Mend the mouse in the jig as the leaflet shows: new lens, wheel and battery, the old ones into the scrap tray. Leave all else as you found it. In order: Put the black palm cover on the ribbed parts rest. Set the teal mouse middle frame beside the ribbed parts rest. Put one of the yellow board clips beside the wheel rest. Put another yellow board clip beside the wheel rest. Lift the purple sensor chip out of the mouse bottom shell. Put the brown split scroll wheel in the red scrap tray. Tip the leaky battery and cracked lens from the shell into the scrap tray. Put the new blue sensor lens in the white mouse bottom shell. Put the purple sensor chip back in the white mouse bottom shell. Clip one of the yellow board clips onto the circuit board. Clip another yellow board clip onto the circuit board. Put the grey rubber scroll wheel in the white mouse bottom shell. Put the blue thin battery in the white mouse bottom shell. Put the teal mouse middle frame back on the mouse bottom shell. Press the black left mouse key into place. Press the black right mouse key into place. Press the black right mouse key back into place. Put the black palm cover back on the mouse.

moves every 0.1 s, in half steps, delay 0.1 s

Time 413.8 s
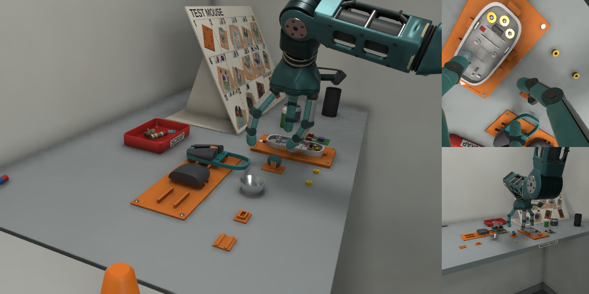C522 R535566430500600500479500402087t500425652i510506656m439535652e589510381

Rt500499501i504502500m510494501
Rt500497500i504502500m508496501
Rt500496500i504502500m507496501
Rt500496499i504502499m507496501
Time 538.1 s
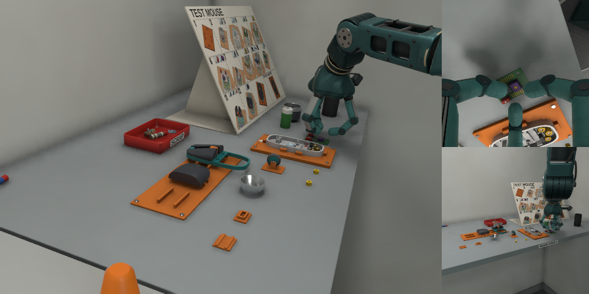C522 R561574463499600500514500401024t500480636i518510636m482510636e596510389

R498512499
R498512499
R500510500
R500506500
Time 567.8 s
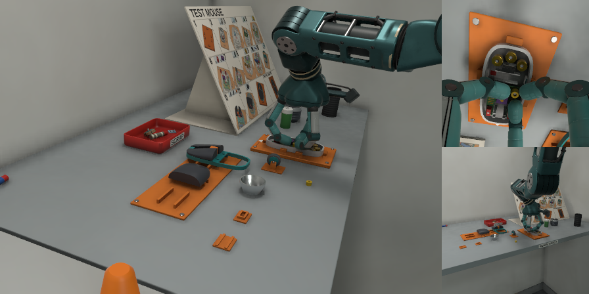C522 R542574441499600500436499423016t500483637i514508636m486508636e583508388

hold
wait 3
R500496500
R500492500
R500488500
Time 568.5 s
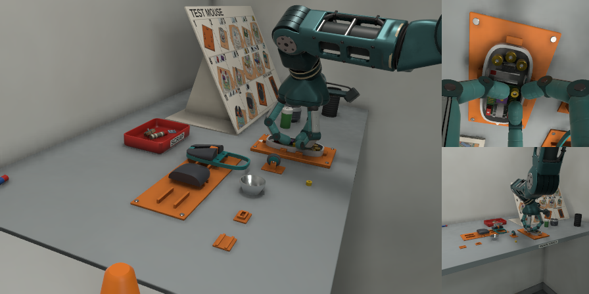C522 R542573441499600500436499423018t500483636i515509636m485509637e583508388

R500484500
R501482496
R503482492
R505484485498502499500
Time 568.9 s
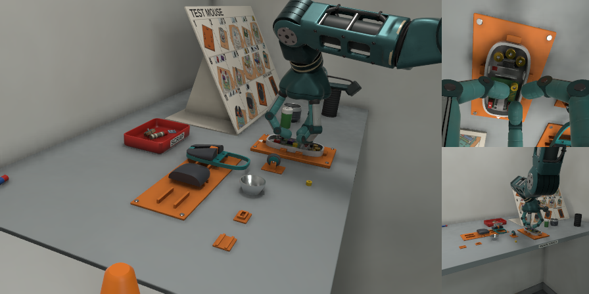C522 R542570440499600500436499423018t500483636i515509636m485509637e584508388

R505484478498504499500
R503486472500504500500
R504490468500504500500
R504494461
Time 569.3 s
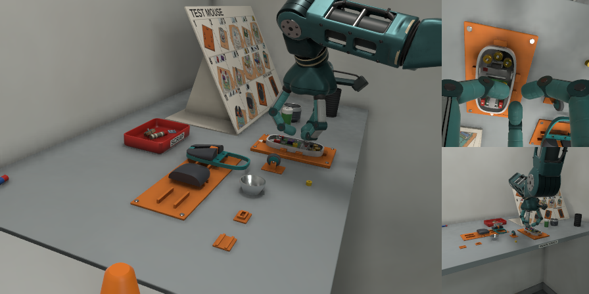C522 R543567435499600500434499425018t500483636i515509636m485509637e586509385

R501496458500504500500
R502500456
R502502456500504500500
R501504454
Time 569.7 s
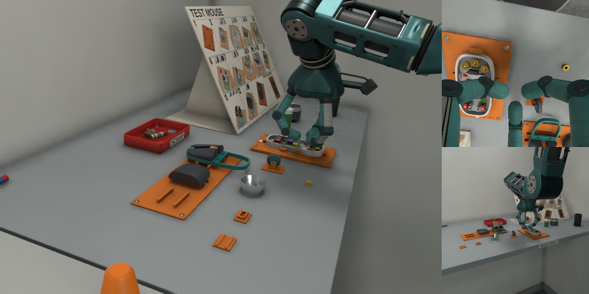C522 R543566426499600500432499427018t500483636i515509636m485509637e589510381

R501506452498504499500
R498508455
R497510459500504500500
R496512461
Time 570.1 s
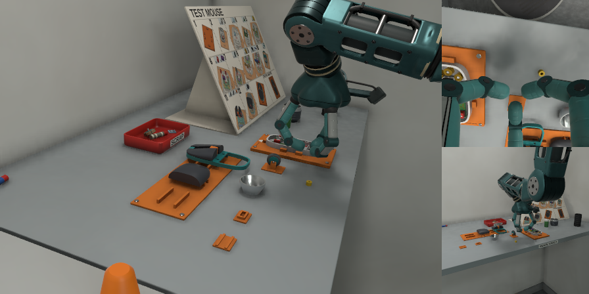C522 R543567416499600500430500429018t500483636i515509636m485509637e592511378

R497514463498502499500
R498516468498504499500
R498516474
R497518482
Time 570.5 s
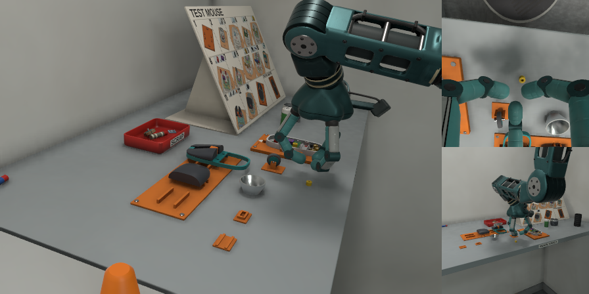C522 R542571408500600500428500431018t500483636i515509636m485509637e593511376

R499520489
R499512496
hold
hold
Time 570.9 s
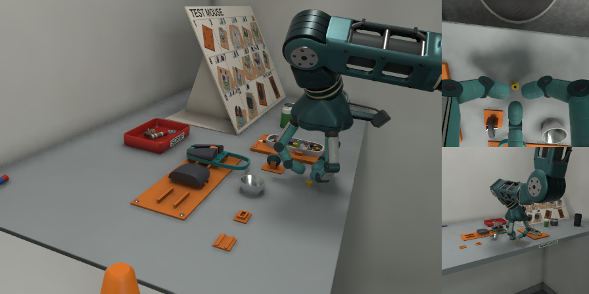C522 R542574406500600500428499430018t500483636i515509636m485509637e593511375

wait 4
R500508500
R502516501
R502516501
R503512499
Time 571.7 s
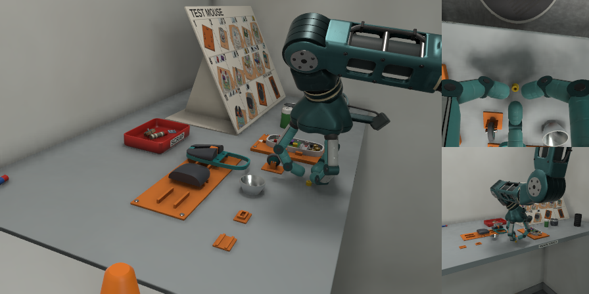C522 R542575406500600500428500431018t500483636i515509636m485509637e593511375

R501508498
hold
R500502500
hold
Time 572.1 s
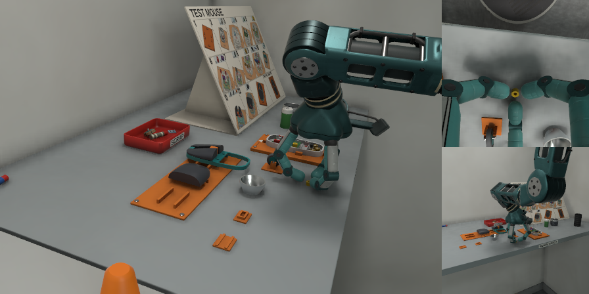C522 R543577406500600500428500431018t500483636i515509636m485509637e593511375

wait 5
Rt500506500i496498500m504497500
hold
Ri496498500m504497500
Rt500505500i496497500m505497500
Rt500504500i496498500
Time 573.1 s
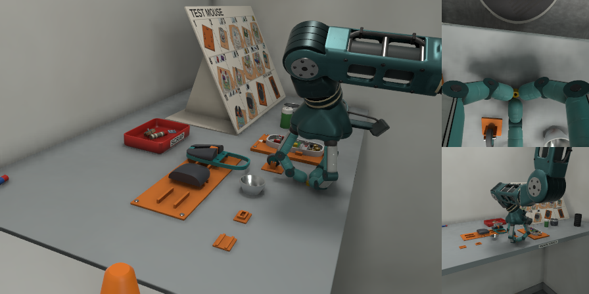C522 R543578406500600500428499431009t500488636i512507636m488507637e593511375

Rt500504500i496497500m505497500
Rt500501499i499499499m502499499
Rt500502497i496498496m504498496
Rt500503497i495497495m505497495
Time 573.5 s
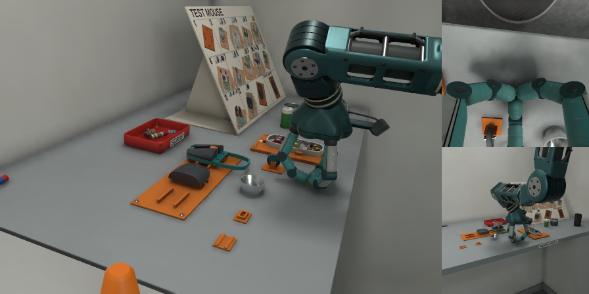C522 R543577406500600500428499431004t500491637i509505638m491505638e593511375

hold
hold
hold
hold
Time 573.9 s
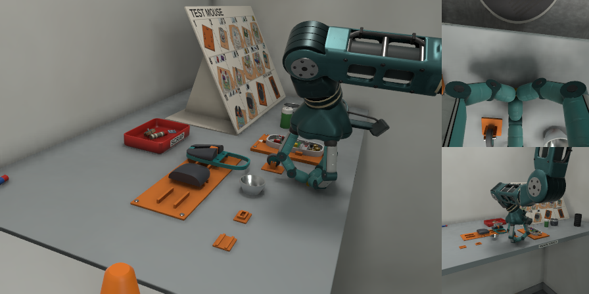C522 R543578406500600500428499431004t500491636i510506637m491505637e593511375

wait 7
R500496500
R500492500
R500488500
R501484503500502500500
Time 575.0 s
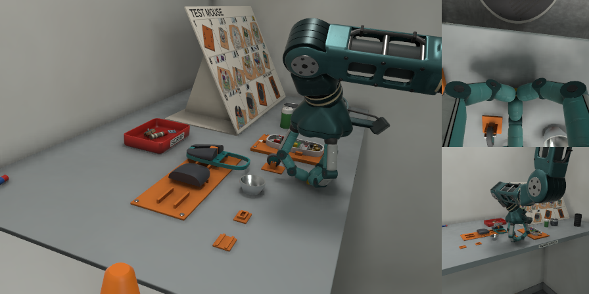C522 R543576406500600500428499430004t500491636i510506637m491505637e593511375

R501478504
R501474509
R501474517500502500500
R500476525500504500500
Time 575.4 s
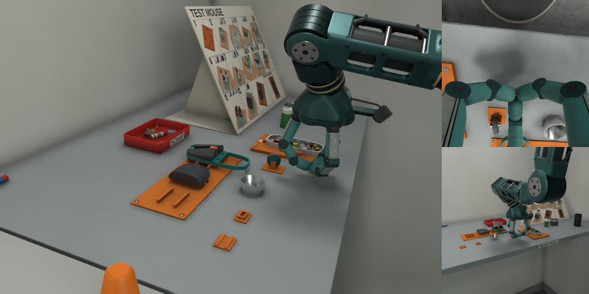C522 R543571408499600500427499431004t500491636i510506637m491505637e593511375

R500476532500506500500
R502478539500506500500
R503484543500506500500
R502488545500506500500
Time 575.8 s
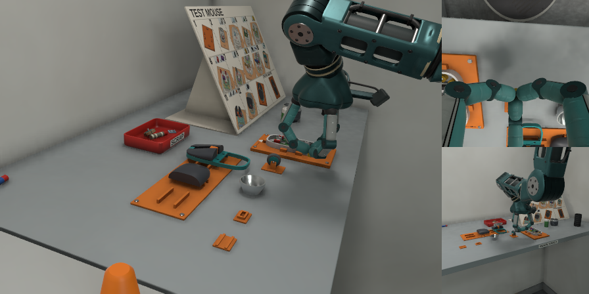C522 R543567415499600499425499434004t500491636i510506637m491505637e591511377

R502490545501506498500
R503490547503508499500
R503494549502508501500
R503496549500506500500
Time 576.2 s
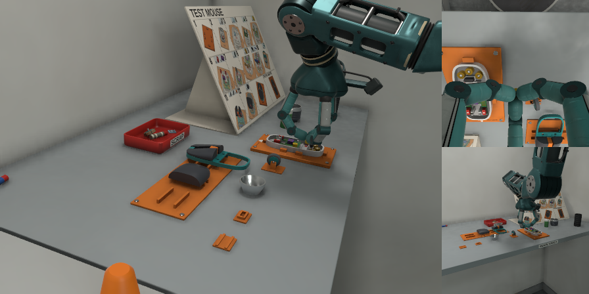C522 R544564426500600500421500439004t500491636i510506637m491505637e588510381

R503498547500506500500
R502500545500506500500
R501504540500506500500
R503504537502508501500
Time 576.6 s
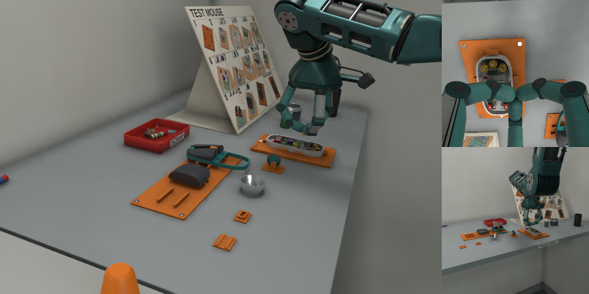C522 R544564436499600499418499442004t500491636i510506637m491505637e584508387

R502504532502508501500
R501504530500506500500
R500508525501506498500
R499508523503506499500
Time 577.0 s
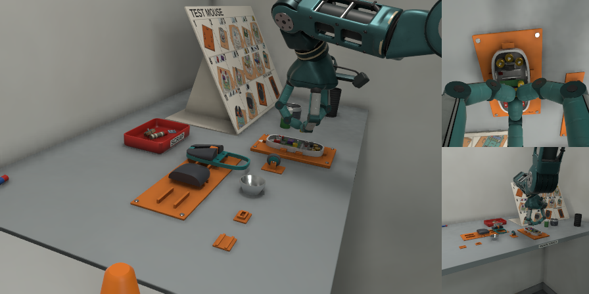C522 R545566443499600499415499447004t500491636i510506637m491505637e581506391

R499510516502506501500
R500510513500506500500
R501510509
R500510506
